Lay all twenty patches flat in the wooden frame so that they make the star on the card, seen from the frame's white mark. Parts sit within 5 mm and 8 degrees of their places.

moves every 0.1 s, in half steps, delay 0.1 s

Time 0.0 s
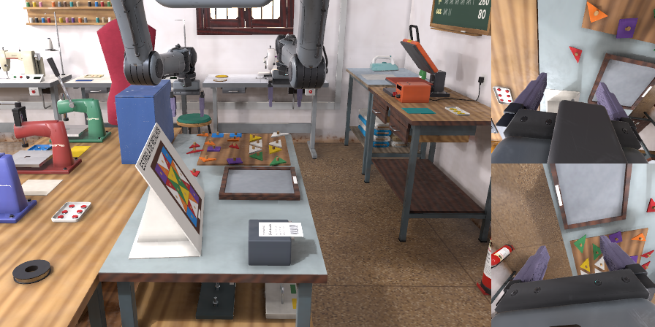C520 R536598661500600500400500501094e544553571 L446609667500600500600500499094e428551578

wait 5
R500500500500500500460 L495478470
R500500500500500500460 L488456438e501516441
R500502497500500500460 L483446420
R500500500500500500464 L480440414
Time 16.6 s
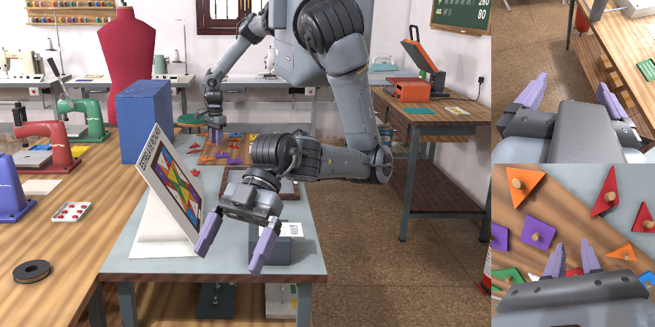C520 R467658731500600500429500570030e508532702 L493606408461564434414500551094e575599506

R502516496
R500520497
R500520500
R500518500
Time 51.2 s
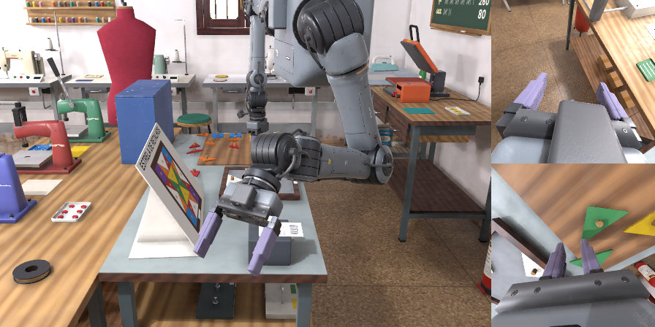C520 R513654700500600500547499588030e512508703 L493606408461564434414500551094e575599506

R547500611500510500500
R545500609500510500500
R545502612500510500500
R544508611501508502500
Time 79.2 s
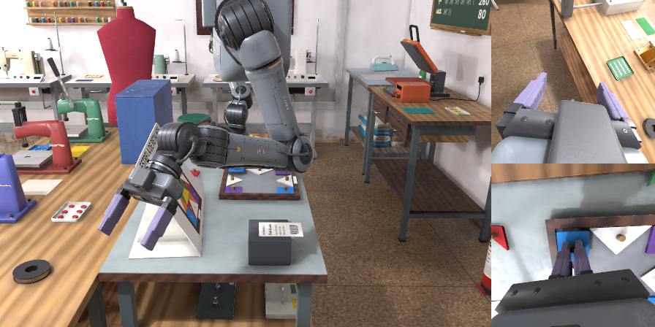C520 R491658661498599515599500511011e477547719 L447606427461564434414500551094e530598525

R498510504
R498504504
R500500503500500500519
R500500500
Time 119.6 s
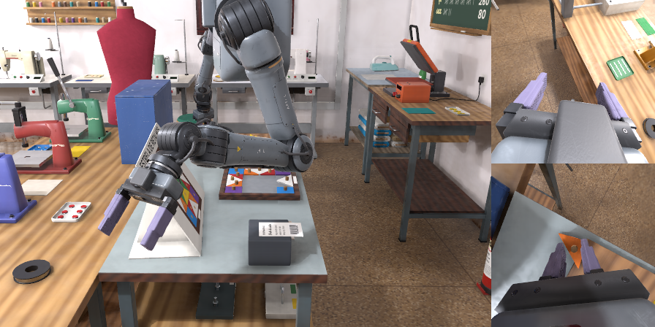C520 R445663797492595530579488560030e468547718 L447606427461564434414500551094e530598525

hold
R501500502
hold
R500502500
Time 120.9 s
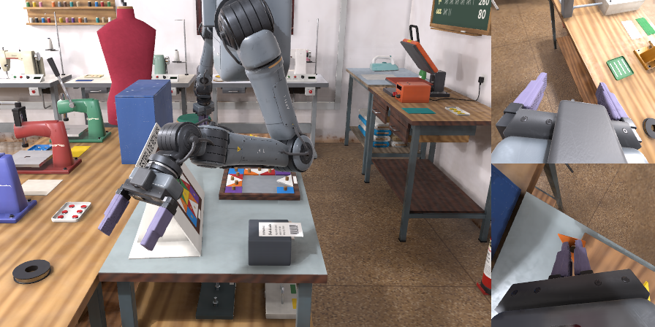C520 R446653792491595530577487563011e468532722 L447606428461564434414500551094e530598525

R531488396493474498500
R533496386493470498500
R533500383492470499500
R532502382492470499500
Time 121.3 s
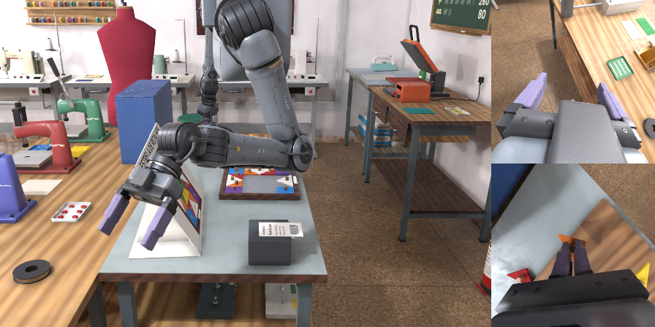C520 R453650769487596523562489578011e467514723 L447606427461564434414500551094e530598525

R533502383493470498500
R533502383493470501500e504482499
R533502383494470502500
R532502384494470502500
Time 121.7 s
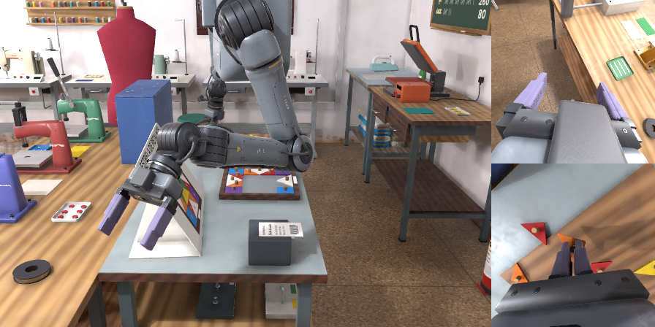C520 R460650742482597515542493590011e467507723 L447606427461564434414500551094e530598525

R532502384494470502500
R532500384495470504500
R534500385497470503500
R533502383495470504500
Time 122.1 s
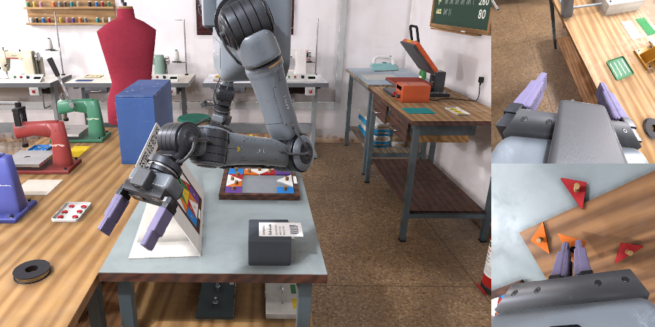C520 R468650716478597508520497598011e467508723 L447606427461564434414500551094e530598525

R533502383497470505500
R532500384497470505500
R533500383497470505500
R532500384498470507500
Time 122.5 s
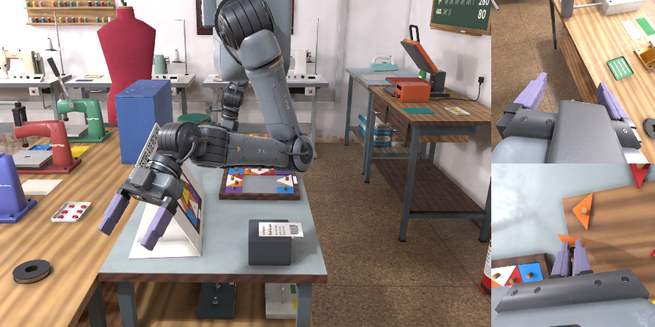C520 R475650690474596500497500600011e469517724 L447606427461564434414500551094e530598525

R533504383499470508500
R532508384499470508500
R531510390499472508500
R528510398499474508500
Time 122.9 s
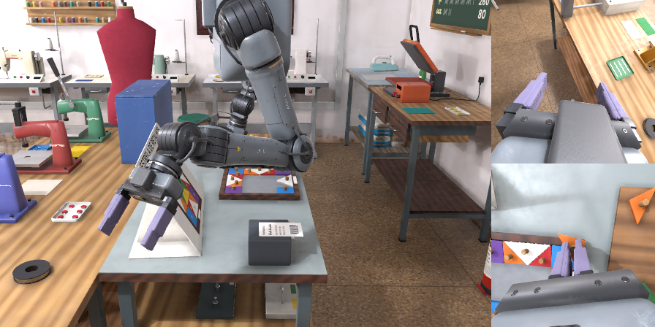C520 R482651664469595492475499597011e476535723 L447606427461564434414500551094e530598525

R524510418500480506500
R516508443498486504500
R509504468500492503500
R504502486500496503500
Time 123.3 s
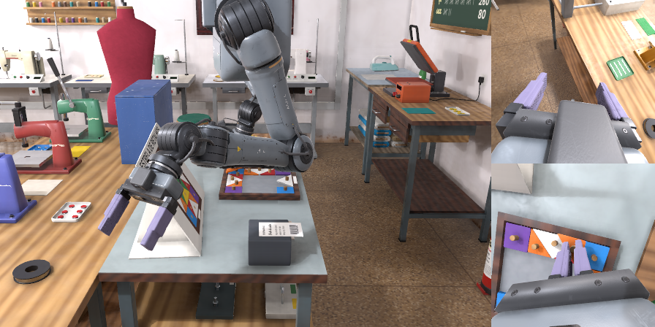C520 R486653648466593488462499592011e485552718 L447606427461564434414500551094e530598525

hold
hold
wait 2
B499500500
B492502500
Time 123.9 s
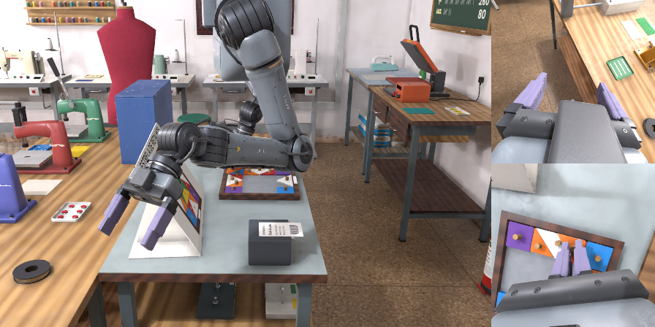C520 R487653647466593487461498592011e486553717 L447606427461564434414500551094e530598525

B479504500
B465506501
B453508501
B446509501
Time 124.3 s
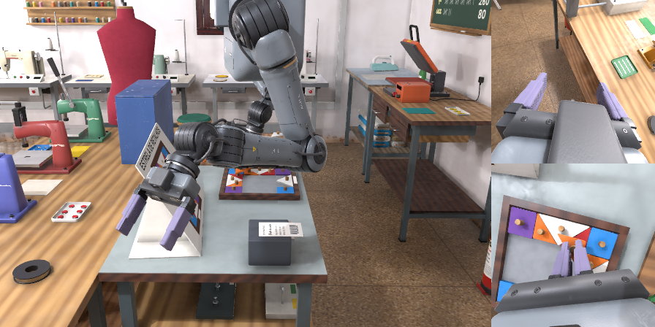C520 R498653647466593487461498592011e495553717 L459606427461564434414500551094e539598525

B444510501
B446509501
B452508501
R497500500 B463506501
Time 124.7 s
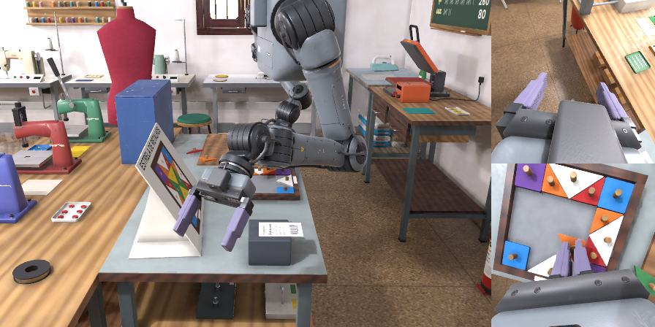C520 R523653647466593487460498592011e519553716 L485606427461564434414500551094e564598525

Re492504499 B476504501
B490502500
hold
hold
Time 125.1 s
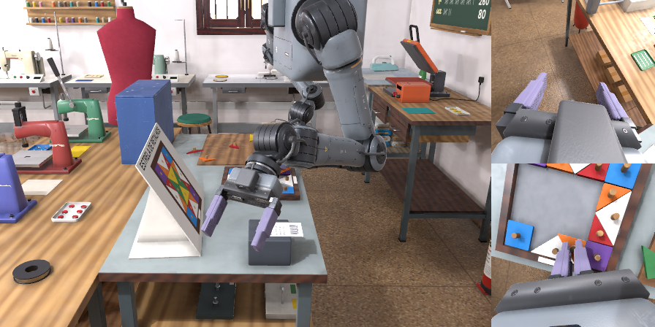C520 R532653646466593487460498592011e530554716 L494606427461564434414500551094e576598525

hold
hold
hold
hold
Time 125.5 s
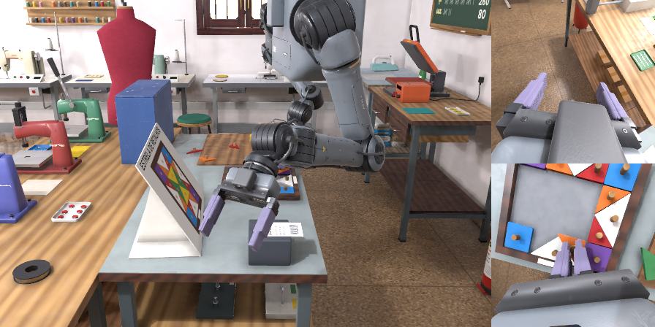C520 R531653646466593487460498592011e530554716 L493606427461564434414500551094e575598524

R501510502
R501522502502500499500
R501528502
R501528502
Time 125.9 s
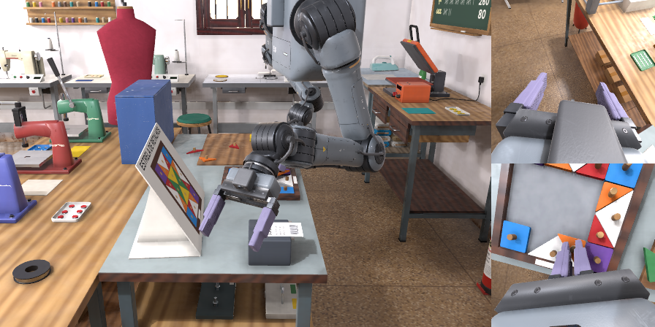C520 R532656647466593487460498592011e530555715 L494606427461564434414500551094e575598524

R504520502
R508512503
hold
R504502502500500500519
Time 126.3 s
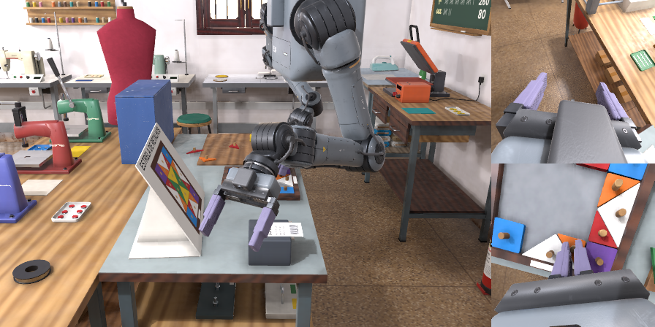C520 R532660647466593487460498592011e530557714 L493606427461564434414500551094e575598524

hold
hold
hold
hold
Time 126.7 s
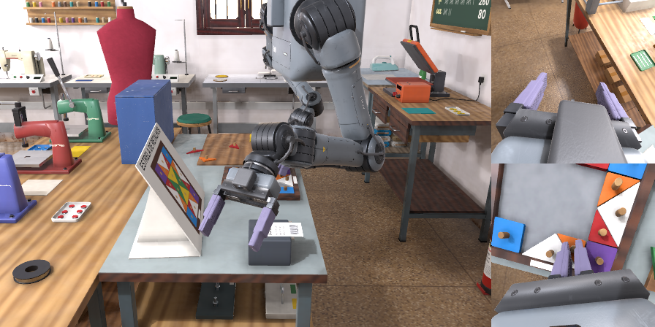C520 R533660647466593487460498592019e530557714 L493606427461564434414500551094e575598524

hold
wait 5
R498500501
hold
hold
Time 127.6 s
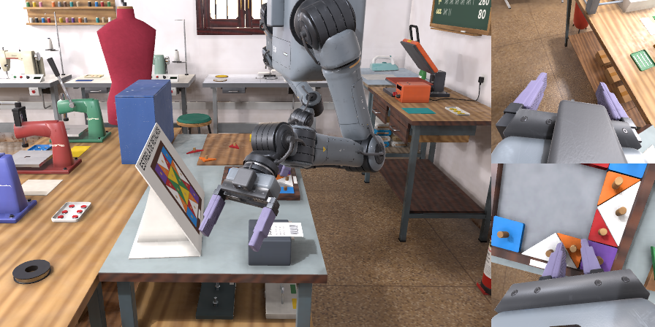C520 R533660647466593487460498592030e530557714 L494606427461564434414500551094e575598524

hold
R500488500
R498476501500502500500
R495470510499506498500
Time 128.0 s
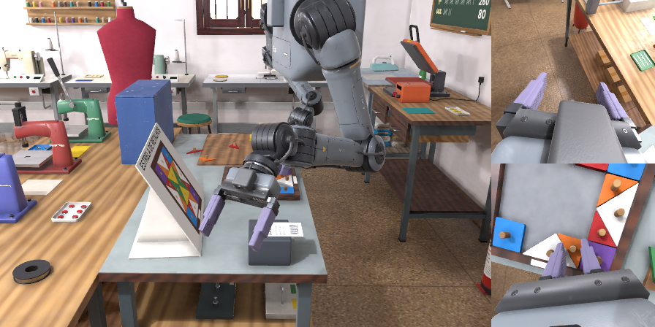C520 R533659647466593488461498592030e530557715 L493606426461564434414500551094e575598524

R489470523496512495500
R474478552495524491500
R461486580492536488500
R454492596488544486500
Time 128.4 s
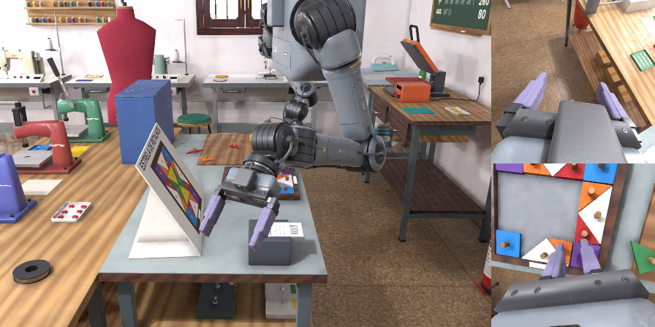C520 R528653656469594489474503597030e526547719 L494606426461564434414500551094e575598524

R452496603487548485500
R452500606490552482500
R451500605491552484500
R451500605492552485500
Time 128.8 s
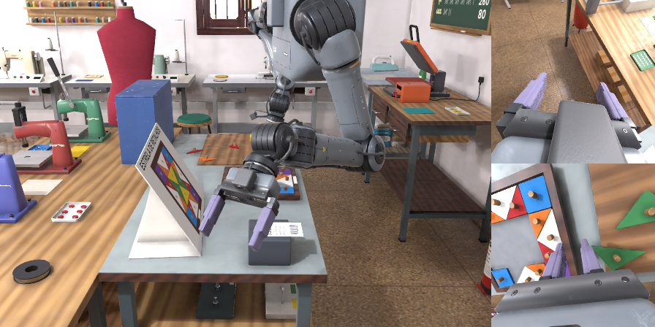C520 R518653679476597492512512599030e516524723 L493606427461564434414500551094e575598524

R451500607492552485500
R451500607494552484500
R452500606495554486500
R451500605497554487500
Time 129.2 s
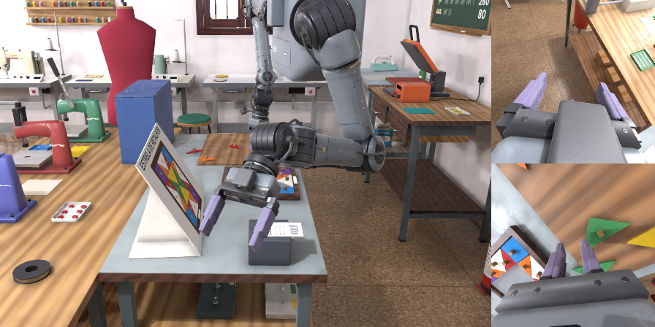C520 R507653703485599494551513585030e512511722 L493606427461564434414500551094e575598524

R451502605498552486500
R451504607499552487500
R451510605501554489500
R454514599501552489500
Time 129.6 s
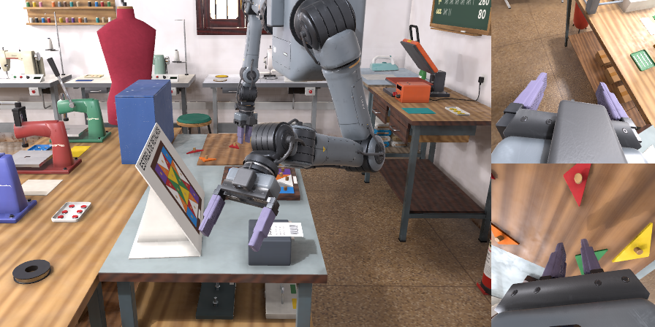C520 R496653727492600497582508557030e512508722 L493606427461564434414500551094e575598524

R457516591502546490500
R466516573503536492500
R475514551502526493500
R487510527502514496500
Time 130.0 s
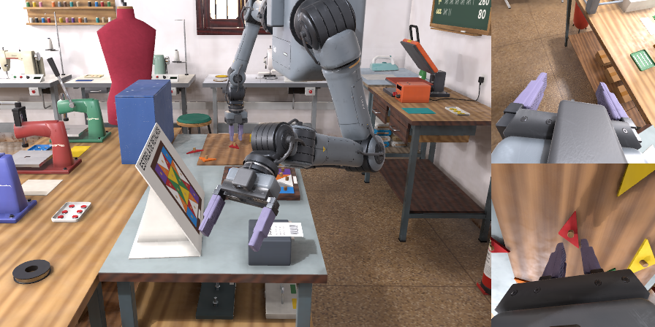C520 R487657745499600499596501528030e511517723 L493606427461564434414500551094e575598524

R495504512502506499500
R498502504
hold
R500500500
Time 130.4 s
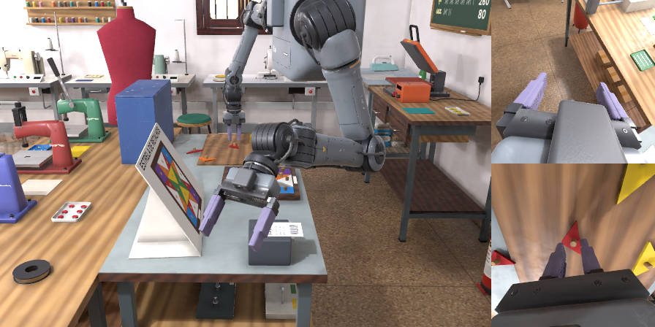C520 R486658748500600500597500523030e511521722 L493606427461564434414500551094e575598524

hold
R501502502
R500510500
R500518500
R500524500
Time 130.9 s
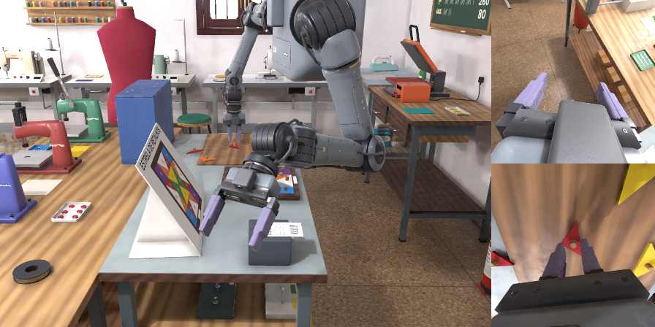C520 R486659748500600500597500523030e511522722 L493606427461564434414500551094e575598524

R500524500
R500514500
hold
hold
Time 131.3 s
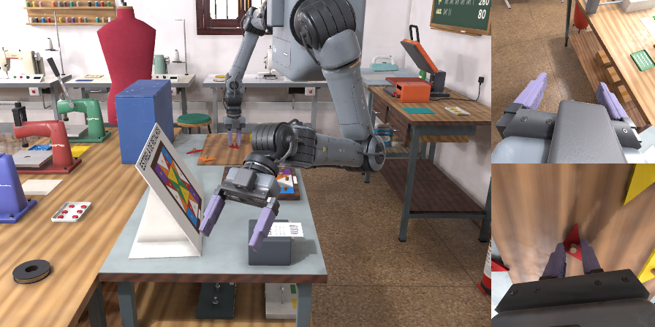C520 R486663748500600500597500523030e511526722 L494606427461564434414500551094e575598524

R500500500500500500470
hold
hold
R498500501
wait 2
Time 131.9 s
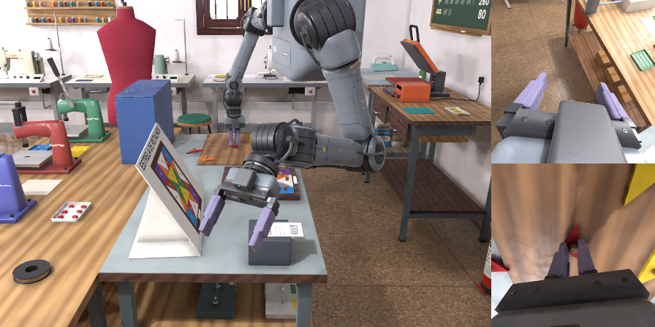C520 R486663748500600500597500523012e511526722 L494606427461564434414500551094e575598524

hold
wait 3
R500486500
R502470499
R505460490500498500500
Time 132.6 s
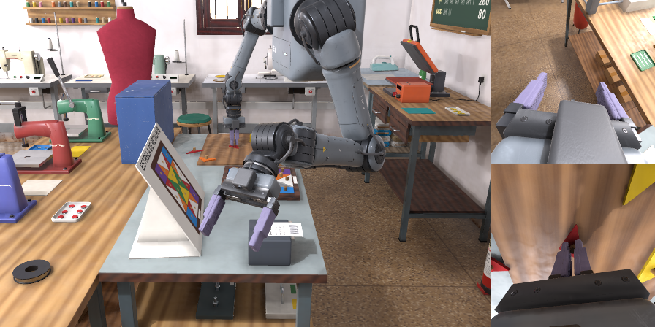C520 R486662748500600500597500523011e511525722 L494606426461564434414500551094e575598524

R512458474500496500500
R522468443500494500500
R532482416500490500500
R539490399500486500500
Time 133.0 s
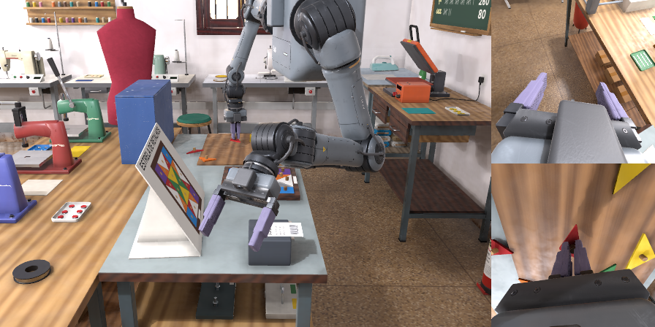C520 R489654741500600500597500526011e511514722 L493606427461564434414500551094e575598524

R543494391499486498500
R544498387497486500500
R544500387498484501500
R544502387500484500500
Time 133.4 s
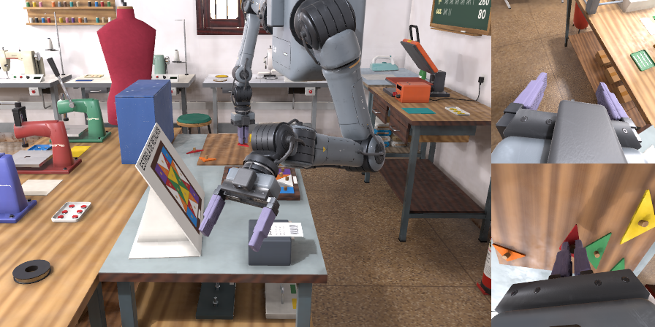C520 R499652714500600500593500538011e511508722 L493606427461564434414500551094e575598524

R544502387500486500500
R544500387500486500500
R544500387499486498500
R541502386499486498500
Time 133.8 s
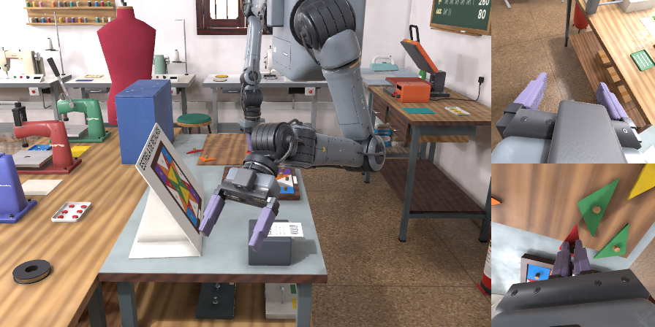C520 R508652692500600500588500547011e511512722 L494606427461564434414500551094e575598524

R543502385500484500500
R544500387500484500500
R544500387500486500500
R543504388500486500500
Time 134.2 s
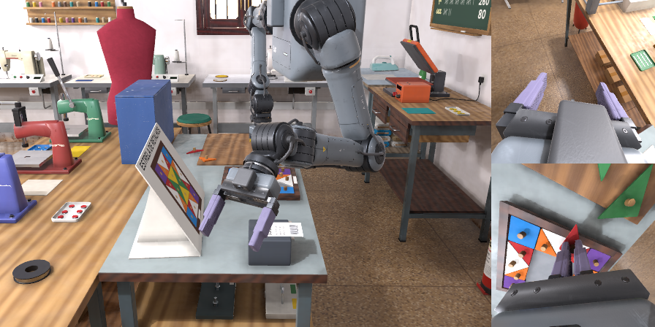C520 R517652666500600500582500557011e513526722 L494606427461564434414500551094e575598524

R543506388500486500500e513606475
R543508391500486500500
R538508400498488501500
R531508423500490500500
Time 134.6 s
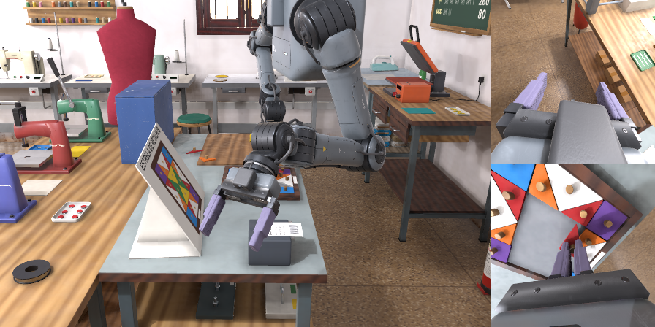C520 R527653641500600500575500566011e516550717 L493606427461564434414500551094e576598524

R521506445500492500500
R509504468
R504504489
R502502499
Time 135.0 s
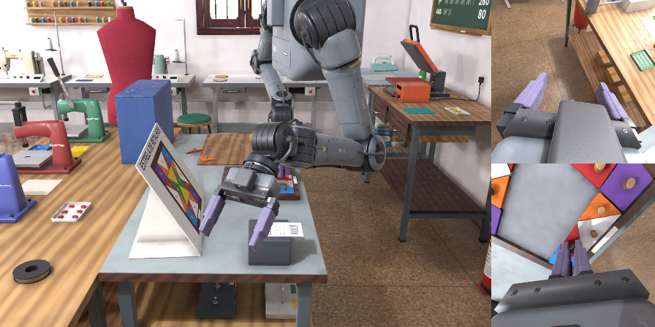C520 R532655628500600500571500570011e518564710 L494606426461564434414500551094e576598524

R502500499
hold
R500500500500498500500
hold
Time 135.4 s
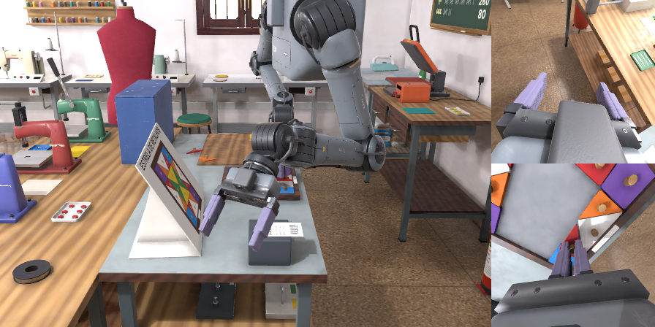C520 R532655628500600500572500570011e518565709 L494606427461564434414500551094e575598525

hold
R498508501
R497518500
R500524500
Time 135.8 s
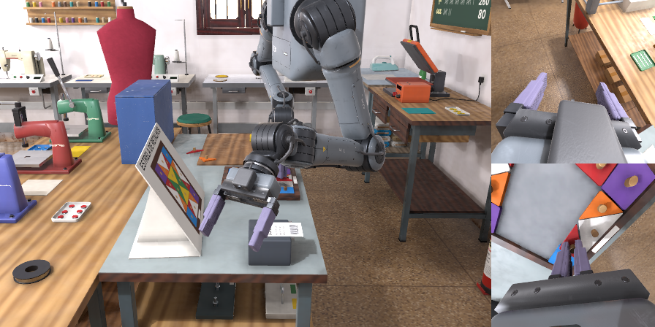C520 R532656628500600500571500571011e518565709 L494606427461564434414500551094e575598525

R502526499
R503518497
R506510498
hold
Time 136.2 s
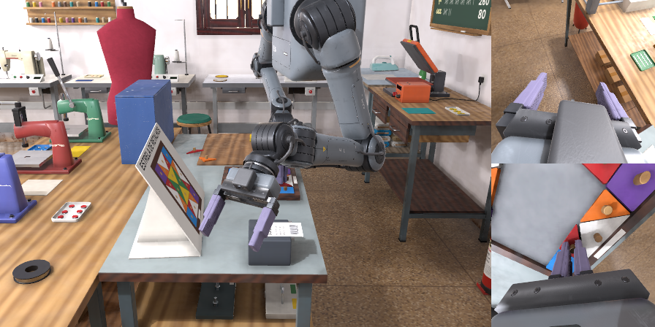C520 R532661627500600500571500571011e519567708 L493606427461564434414500551094e575598525

R502502499500500500519
hold
hold
hold
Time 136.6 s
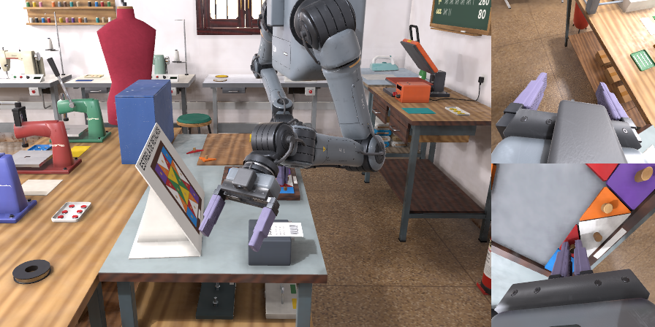C520 R533661627500600500571500571011e519567708 L493606427461564434414500551094e575598525

hold
hold
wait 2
R500490500
R500478503
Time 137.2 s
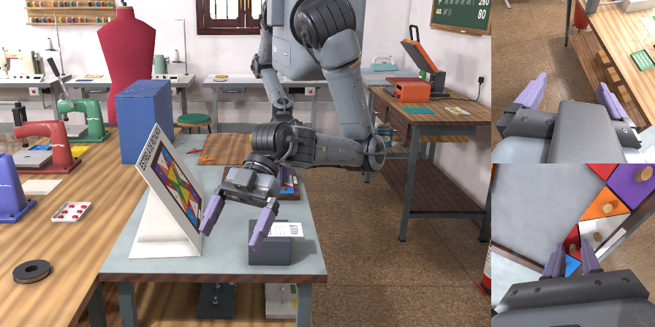C520 R533661627500600500571500571030e519567708 L494606427461564434414500551094e575598525

R501472513
R500472527
R499478554
R499486584
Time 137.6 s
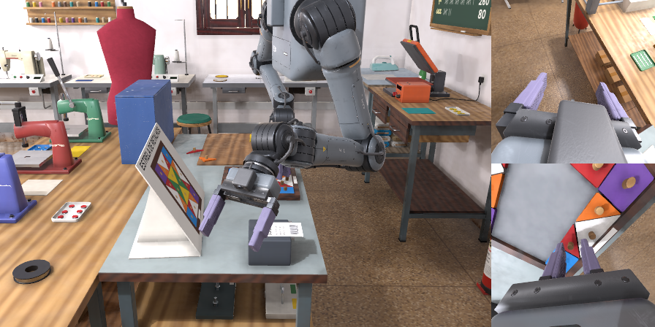C520 R533656630500600500571500570030e517563710 L493606426461564434414500551094e575598525

R500492603
R501496611
R500500612
R500500612
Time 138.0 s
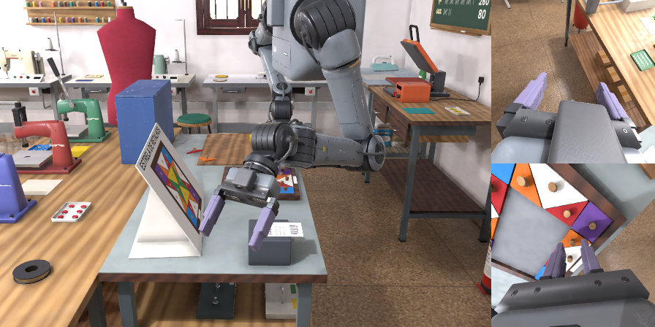C520 R533654655500600500571500570030e516537721 L493606427461564434414500551094e575598525

R500504612
R500508612
R499510605
R499512596
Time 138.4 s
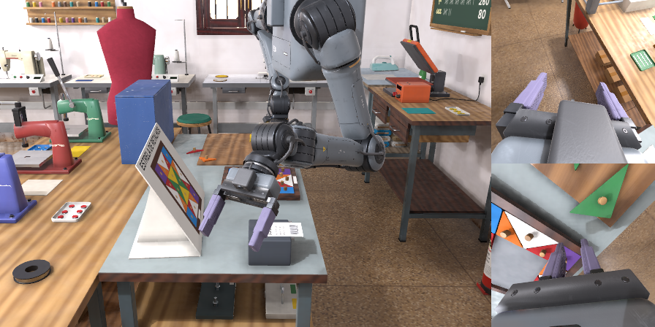C520 R533655677500600500571500571030e515524723 L493606427461564434414500551094e575598525

R501512579
R502510557
R501508531
R499504514
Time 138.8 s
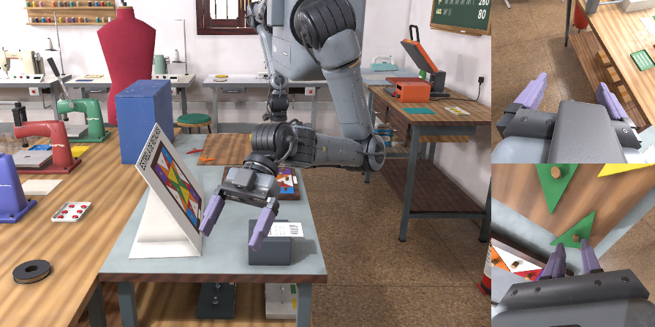C520 R533657694500600500571500570030e515518723 L493606427461564434414500551094e575598525

hold
hold
hold
R499510498
